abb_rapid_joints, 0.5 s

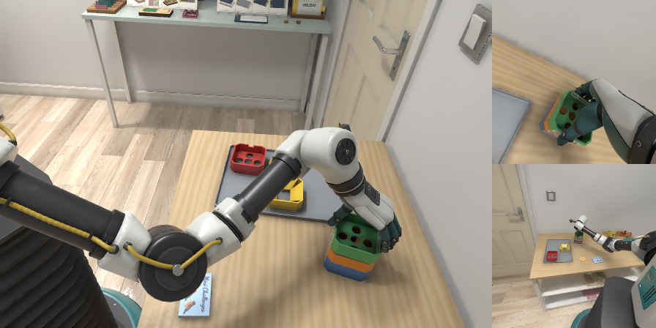R joints 31 45 77 10 -88 60, 486 -628 94, 3 3 -100, 29 -96 -2, 91, tips 15 -11 123, 20 96 127, 4 94 126, -12 94 122, -27 92 107. Torso joints 287. Base. Camera -10 -652 632, 64 40 -66, 56 -83 4
MoveAbsJ [31.1,44.7,76.7,9.9,-87.5,60.3], vmax, fine, tool0;
g_MoveTo 90.6;
Set_thumb [15.3,-10.5,123.5];
Set_index [20.4,96.0,126.8];
Set_middle [3.7,94.0,125.8];
Set_ring [-12.5,93.7,121.6];
Set_little [-27.2,92.4,107.5];
Set_torso [287.0];
Set_base [0.0,0.0,0.0];

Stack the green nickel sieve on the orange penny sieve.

MoveAbsJ [30.8,44.0,77.1,8.4,-87.7,60.3], vmax, fine, tool0;
g_MoveTo 75.6;
Set_thumb [13.0,12.7,127.2];
Set_index [20.3,86.6,128.3];
Set_middle [4.1,83.3,125.2];
Set_ring [-12.1,89.0,121.6];
Set_little [-27.2,92.1,107.5];
